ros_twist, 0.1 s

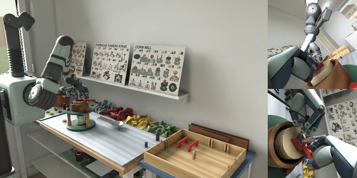R 473 37 215, 26 -20 -94, 81 58 10, 32, tips 12 17 104, 20 61 105, 5 61 105, -8 34 55. L 438 92 216, 14 -77 -63, -33 56 -76, 0, tips 18 -37 68, 14 -40 105, 5 -36 63, -9 -34 55. Base. Camera -375 -1211 657, 70 66 -25, 68 -73 -1

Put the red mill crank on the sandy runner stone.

right_twist: {linear: {x: 0.008, y: -0.008, z: 0.059}, angular: {x: 0.00, y: 0.00, z: 0.00}}
right_gripper: {position: 0.032}
right_thumb: {thumb_x: 0.000, thumb_y: 0.000, thumb_z: 0.000}
right_index: {index_x: 0.000, index_y: 0.000, index_z: 0.000}
right_middle: {middle_x: 0.000, middle_y: 0.000, middle_z: 0.000}
right_ring: {ring_x: 0.000, ring_y: 0.000, ring_z: 0.000}
left_twist: {linear: {x: -0.012, y: 0.039, z: 0.049}, angular: {x: 0.00, y: 0.00, z: 0.00}}
left_gripper: {position: 0.000}
left_thumb: {thumb_x: 0.000, thumb_y: 0.000, thumb_z: 0.000}
left_index: {index_x: 0.000, index_y: 0.000, index_z: 0.000}
left_middle: {middle_x: 0.000, middle_y: 0.000, middle_z: 0.000}
left_ring: {ring_x: 0.000, ring_y: 0.000, ring_z: 0.000}
cmd_vel: {linear: {x: 0.000, y: 0.000}, angular: {z: 0.00}}
